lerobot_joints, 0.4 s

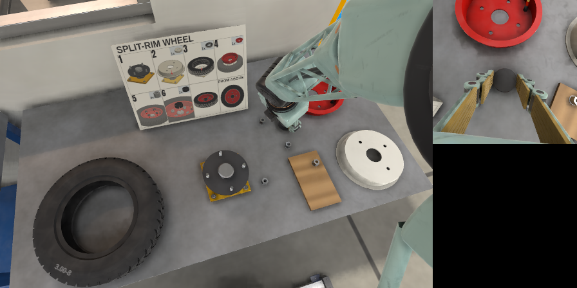R joints 29 39 108 -48 28 98, 685 -498 840, 3 -42 -91, -100 -8 0, 55. Torso joints 6. Base. Camera 450 -39 1575, 35 -23 -91, -52 -85 1
{"j1.pos": 29.0, "j2.pos": 38.6, "j3.pos": 107.9, "j4.pos": -48.0, "j5.pos": 28.0, "j6.pos": 98.3, "grip.pos": 31, "t1.pos": 6.2, "forward.pos": 0.0, "left.pos": 0.0, "turn_left.pos": 0.0}

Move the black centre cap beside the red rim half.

{"j1.pos": 28.8, "j2.pos": 39.0, "j3.pos": 108.2, "j4.pos": -49.7, "j5.pos": 27.5, "j6.pos": 100.1, "grip.pos": 23, "t1.pos": 6.3, "forward.pos": 0.0, "left.pos": -0.2, "turn_left.pos": 0.0}
